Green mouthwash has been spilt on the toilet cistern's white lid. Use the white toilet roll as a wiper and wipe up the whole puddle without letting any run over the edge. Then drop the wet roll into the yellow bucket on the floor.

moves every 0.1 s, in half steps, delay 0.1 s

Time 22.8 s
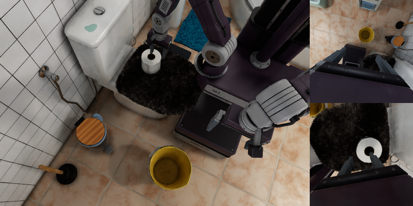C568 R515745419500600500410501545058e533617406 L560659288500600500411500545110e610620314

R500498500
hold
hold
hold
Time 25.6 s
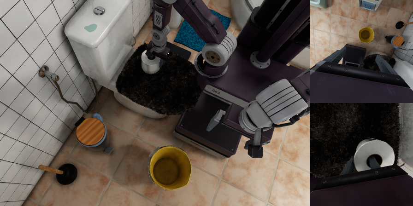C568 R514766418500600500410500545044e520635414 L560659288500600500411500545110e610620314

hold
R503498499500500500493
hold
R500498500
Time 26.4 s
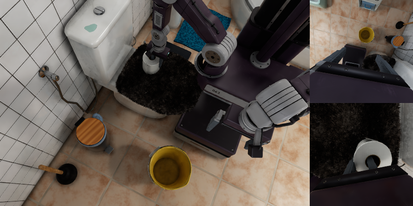C568 R514766418500600500410501545032e520635414 L560659288500600500411500545110e610620314

hold
R500492500500500500504 L503494499e498496499
R501484498e500486500 L503484499e498486499
R503472499e499474502 L501474498e498474499
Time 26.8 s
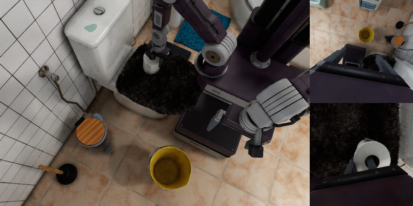C568 R514765418501600499410501545031e520633414 L560657288500600500411500545110e610619314

R502464501e499466502 L500464500e498464499
R500454500501500503504e502456501 L502454501e496462500
R501446498e505448496 L503446499e489470495
R501444498e506446496 L501446498e486474493
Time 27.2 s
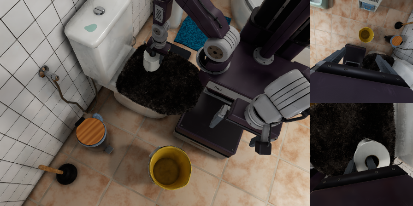C568 R514755418500600500410500545030e520624414 L560647288500600500411500545110e609611314

R500450500e503454499 L501454498e493464496
R502452501e500456500 L503456499e496460498
R502454501e500456500 L503456499e498460499
R501458498500500500500e497460501 L503460499e502454501
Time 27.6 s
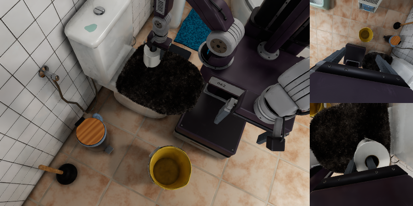C568 R514745418500600500410500545030e521613414 L560637288500600500411500545110e608603313

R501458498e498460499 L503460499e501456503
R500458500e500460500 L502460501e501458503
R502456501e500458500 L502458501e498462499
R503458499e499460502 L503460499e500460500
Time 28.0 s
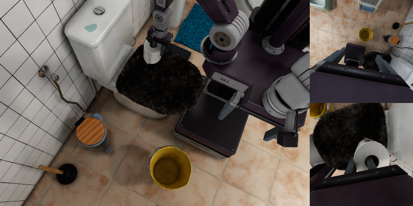C568 R514736418500600500411500545030e521605414 L560629288500600500411500545110e608594313

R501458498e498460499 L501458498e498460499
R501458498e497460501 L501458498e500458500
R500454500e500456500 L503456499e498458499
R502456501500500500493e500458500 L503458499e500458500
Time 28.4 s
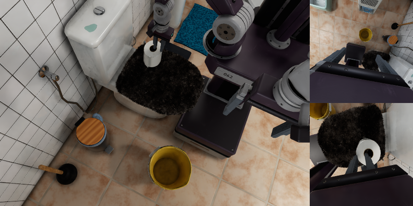C568 R514727418500600500410500545025e521596414 L560620288500600500411500545110e608584313

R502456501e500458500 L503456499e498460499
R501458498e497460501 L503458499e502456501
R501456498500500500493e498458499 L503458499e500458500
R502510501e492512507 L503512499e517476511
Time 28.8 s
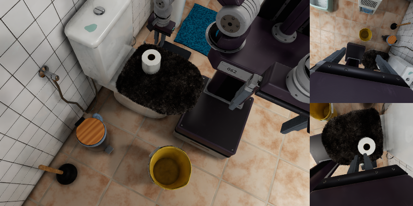C568 R514718418500600500410500545011e520586414 L560610288500600500411500545110e608575313

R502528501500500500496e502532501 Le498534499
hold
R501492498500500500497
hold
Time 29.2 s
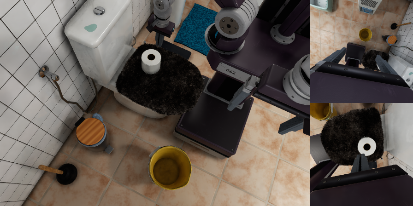C568 R514722418500600500410500545000e521590414 L560614288500600500411500545110e608579313

R503504499500500500540
R500516500500500500540
R498532499500500500540
R499546497502500501540
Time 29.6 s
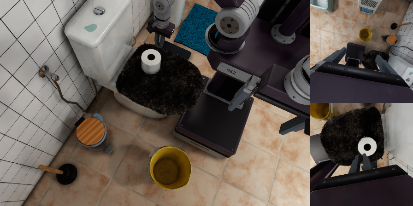C568 R514726418500600499410501545040e519594415 L560614288500600500411500545110e608579313

R502558496502500501518
R500568496
R500572496
R499566497
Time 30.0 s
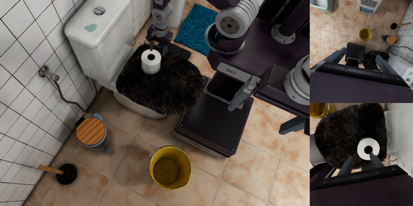C568 R514740417501600500410501545058e513608418 L560614288500600500411500545110e608579313

R498556499
R501542498
R501526498
R501510498
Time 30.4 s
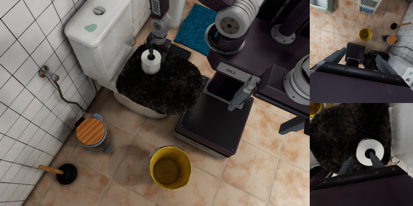C568 R514750417500600500411500545058e511618419 L560614288500600500411500545110e608579313

hold
hold
R500498500
hold
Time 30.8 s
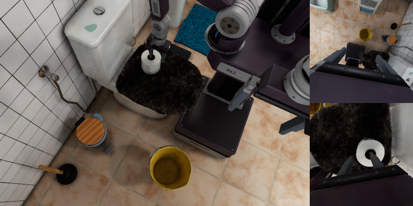C568 R514751417500600500410500545058e511619419 L560614288500600500411500545110e608579313

R502504501
R504512502
R503520504
R503524504
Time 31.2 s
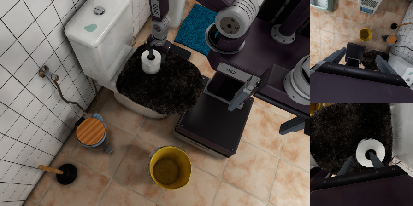C568 R514753418500600500410500545058e511622420 L560614288500600500411500545110e608579313

R502528501
R502532501
R500536500
R501538498
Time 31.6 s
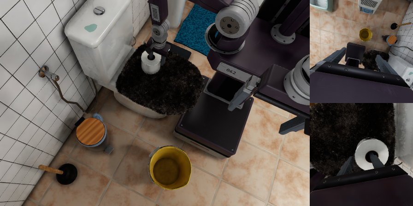C568 R514761418500600500410500545058e510629420 L560614288500600500411500545110e608579313

R503538499
R503538499
R501534498
R500532500
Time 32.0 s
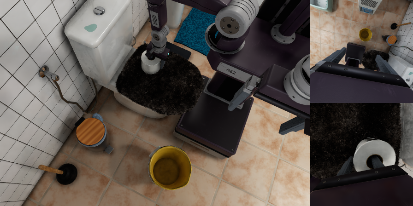C568 R514769418500600500410500545058e511637420 L560614288500600500411500545110e608579313

R502526501
R502520501
R501512498
hold
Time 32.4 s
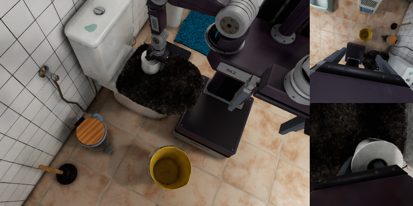C568 R514774418500600500410500545058e511642420 L560614288500600500411500545110e608579313

hold
hold
R502498501500500500497
hold
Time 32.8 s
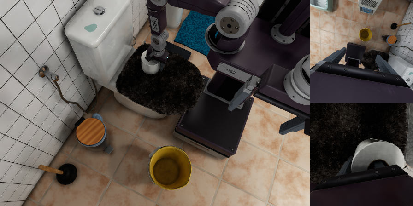C568 R514774418500600500410500545058e511642420 L560614288500600500411500545110e608579313

hold
R500498500499500502497
hold
R501498498500500500497
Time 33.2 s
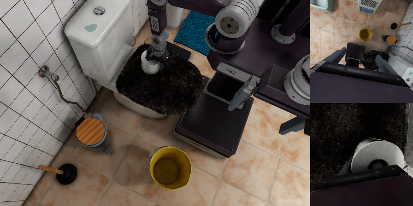C568 R514774418500600500410500545052e512642420 L560614288500600500411500545110e608579313

R501498498
R500498500500500500497
hold
R503498499500500500497
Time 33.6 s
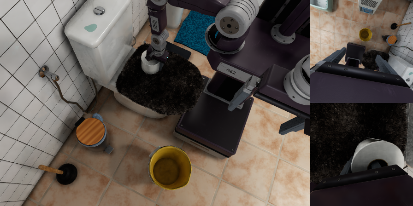C568 R514774418500600500411500545046e512642420 L560614288500600500411500545110e608579313

hold
R500498500500500500497
hold
R500498500500500500497
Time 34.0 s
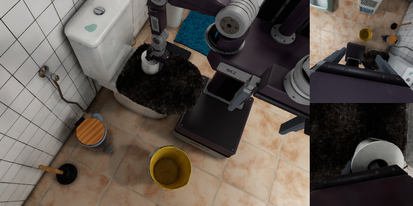C568 R514774418500600500411500545040e512642420 L560614288500600500411500545110e608579313

hold
R503500499500500500497
hold
R501500498500500500497
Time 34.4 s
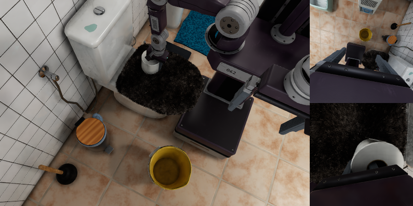C568 R514774418500600499411500545035e512642420 L560614288500600500411500545110e608579313

hold
R501500498502500501497
hold
R502500501500500500497
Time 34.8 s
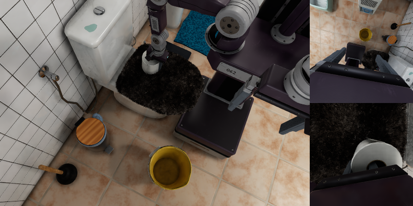C568 R514774418500600500411500545034e511642420 L560614288500600500411500545110e608579313

hold
R500500500500500500497
hold
R501498498502500501497
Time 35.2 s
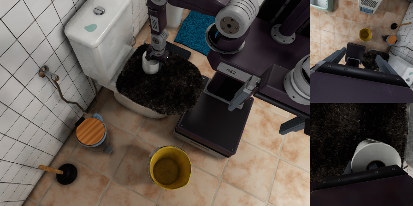C568 R514774418501600499411501545033e511642420 L560614288500600500411500545110e608579313

R500494500
R500490500
R500484500499500502497
R503478499
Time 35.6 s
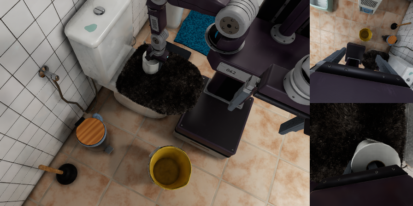C568 R514773418500600500411500545033e511641420 L560614288500600500411500545110e608579313

R503476499
R500476500
R500478500
R501482498500500500497
